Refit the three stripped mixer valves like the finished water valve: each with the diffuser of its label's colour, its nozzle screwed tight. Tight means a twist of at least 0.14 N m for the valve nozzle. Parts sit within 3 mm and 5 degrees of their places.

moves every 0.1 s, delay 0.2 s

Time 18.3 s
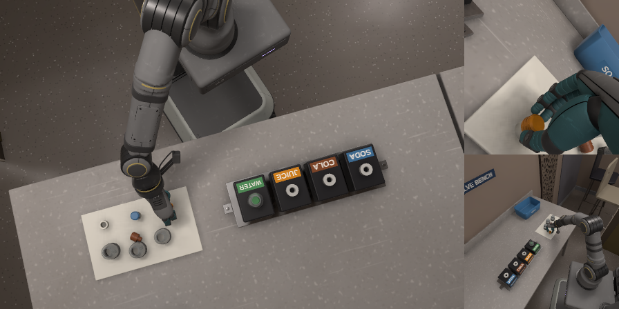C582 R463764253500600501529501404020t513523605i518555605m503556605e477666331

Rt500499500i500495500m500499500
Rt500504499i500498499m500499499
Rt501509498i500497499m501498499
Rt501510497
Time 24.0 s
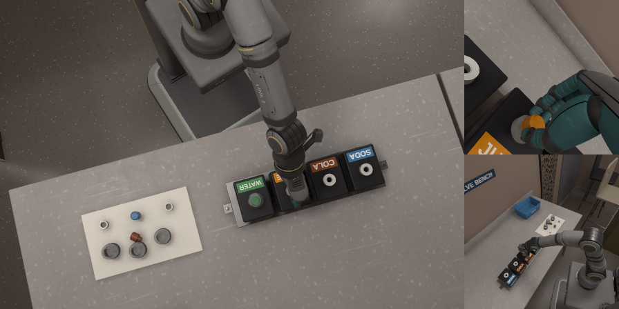C582 R540751263500600500529500404014t513525605i518551605m504552605e501660345

R500508500t502520492i499489495m500493497
R499510499t502522492i499488495m500492497
hold
hold
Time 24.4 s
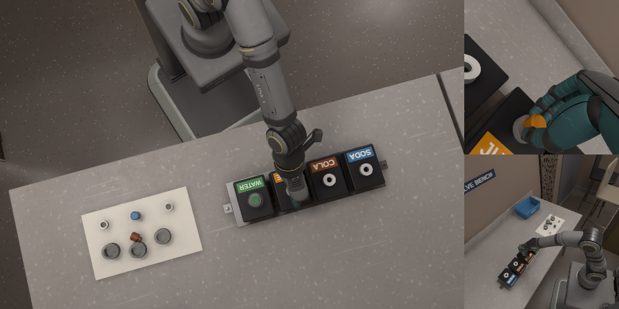C582 R540752263501600500528499404013t513526604i518550605m503551605e501660345

R499505499t502522492
R499502499
R499499499
R499497499
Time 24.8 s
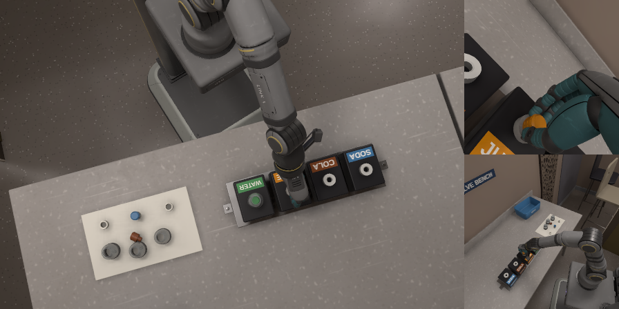C582 R540752263500600500529500404012t513525604i518550605m503551605e501660344

R499497499
Rt502519493i499489496m501493497
Rt502521492i499488495
Rt502522492i499487495m501492497
hold
Rt501511497i499493498m500496499
Rt500500499i499500500m499500500
R499499500t500499500i500501500m500501500
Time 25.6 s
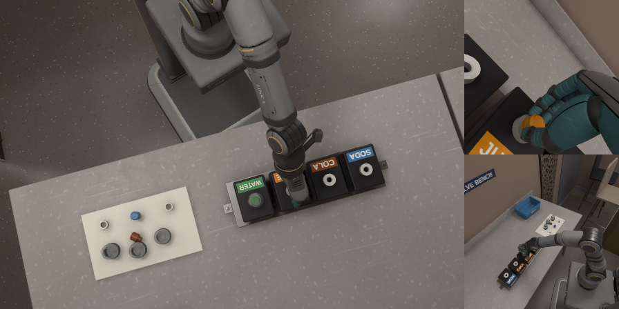C582 R540751263500600500529500404013t513525605i518550605m503552605e501660345

Rt500499500i500502500m500502500
Rt500499500i500502500m500502500
Rt500498500i500502500m500503500
R500495499t500493500i500509500m500508500
R500487499t500491500i500512500m501510500
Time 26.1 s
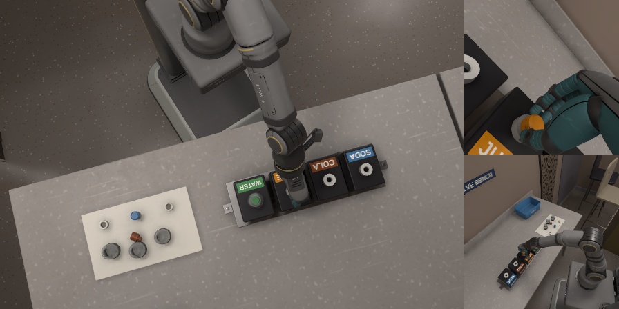C582 R540751263500600500528500404018t513523605i518553605m503554606e501660345

R499477500i500510500
R498468500500501500500i500505500
R488463498500504500500t500499500i500501500
R475463495500507500500
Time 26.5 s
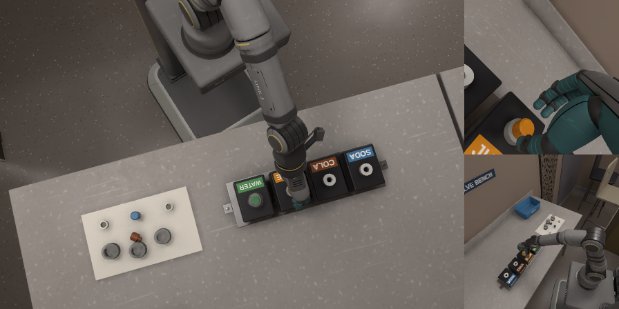C582 R540745263500600500528500404037t513515605i518564605m503563606e499659347

R459471493500509500500
R448483491500510500500
R442494490500511501500
R441499490500511501500
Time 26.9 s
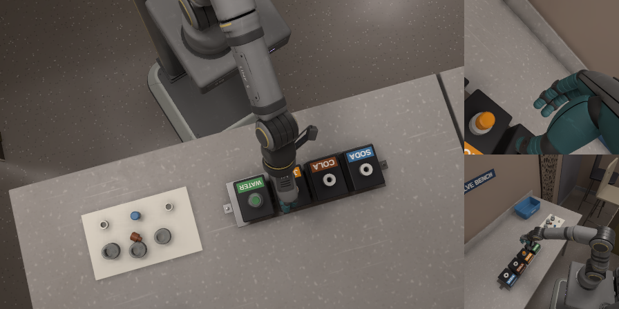C582 R529733261500600500519500402038t513514605i518565605m504564606e494657353

R441500489500512500500
R440500490500512500500
R440500490500511500500
R440500490500511501500
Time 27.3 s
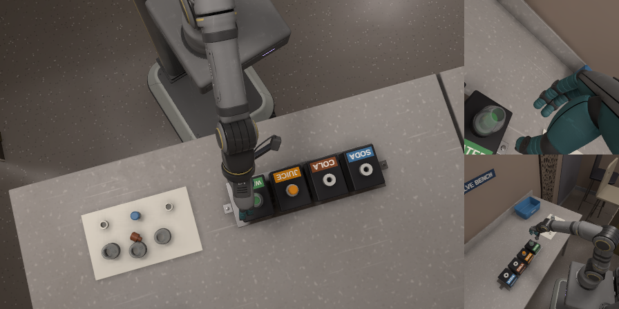C582 R507732257500600499505499400038t513514605i518565605m504564606e490656355

R440500490501511501500
R440500490501511501500
R440500489500511500500
R440500489499511500500
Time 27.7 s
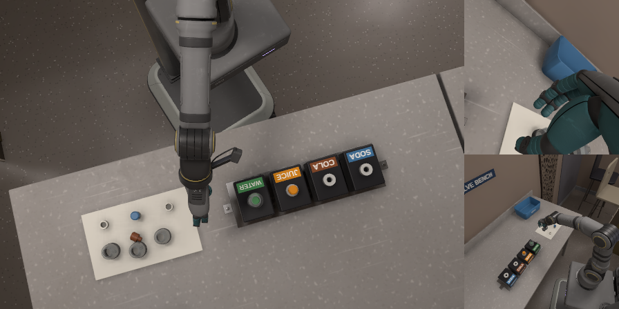C582 R484732254500600500490500400038t513514605i518565605m504564606e488656353

R440502490499512500500
R441504490500512501500
R445512491500511501500
R451522491500510501500
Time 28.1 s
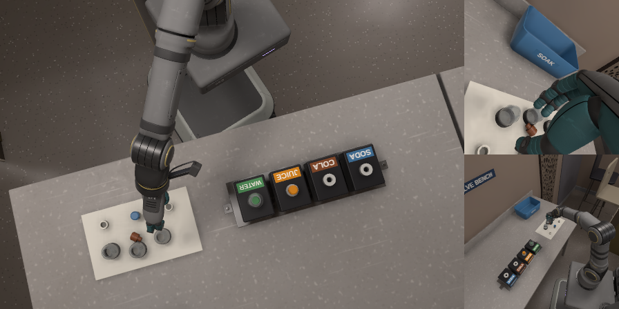C582 R461732250500600500475500403038t513514605i518565605m504564606e486658347

R462531493500508500500
R475536496500506500500
R487534498
R495528499
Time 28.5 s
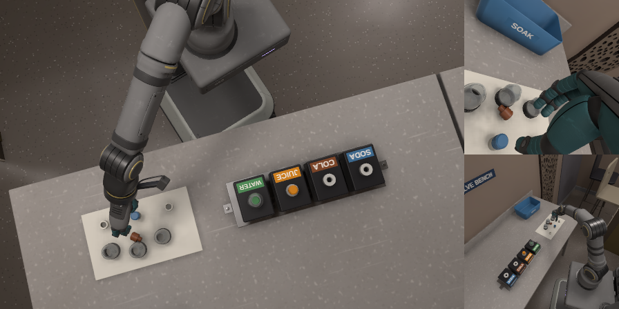C582 R444741247500600501464501407038t513514605i518565605m504564606e483662337

R499518500
hold
R500502500
hold
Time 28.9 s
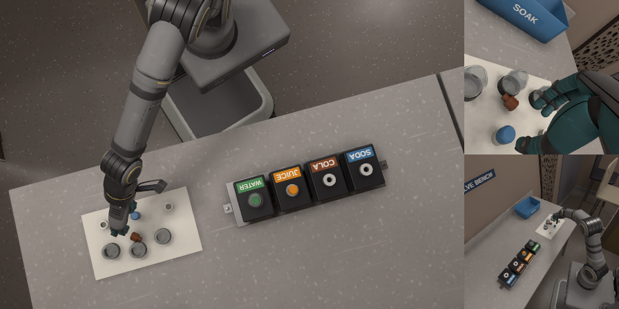C582 R441751247500600500462500407038t513514605i518565605m504564606e480665332

hold
R501505500
R502511500
R502518500
R502521500
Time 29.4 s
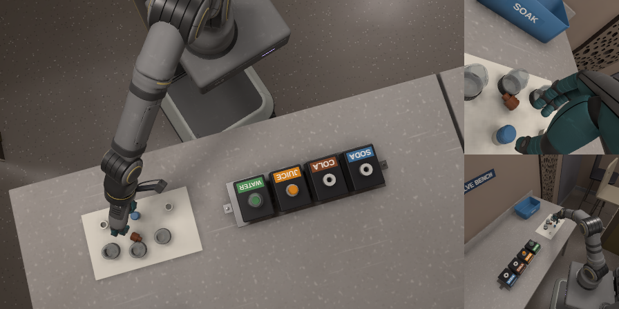C582 R441751247500600500462500407038t513514605i518565605m504564606e480665332

R501523500
R500520500t500503500i500497500m500496500
R500516500t500506500i500495500m500494500
R500511500i500495500m500494500
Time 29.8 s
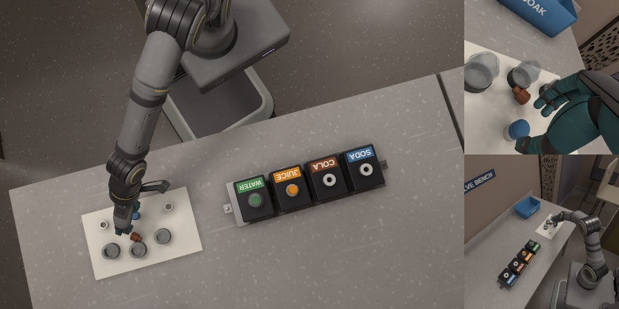C582 R442759247500600500462500407038t513514605i518565605m504564606e478667329

R501507500t500505500i500494500m500494500
Rt499505500i500494500m500494500
Rt499505500i500494500m500494500
Rt500505500i500494500m500494500
